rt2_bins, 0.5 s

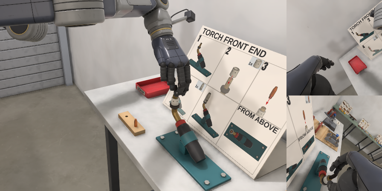R 592 -328 171, -1 -8 -100, -8 -99 8, 23, tips 15 28 124, 24 66 126, 6 65 126, -10 41 66, -21 39 59. L 520 31 360, 0 0 -100, -100 0 0, 96, tips 15 12 123, 21 -106 124, 4 -106 125, -13 -107 122, -28 -104 102. Base. Camera 206 -890 524, 40 78 -48, 89 -45 0

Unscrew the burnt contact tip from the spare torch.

0 127 128 129 128 128 128 226 128 132 128 128 121 128 128 122 128 128 128 128 128 128 128 128 128 128 128 128 128 0 128 128 128 128 128 128 128 128 128 128 128 128 128 128 128 128 128 128
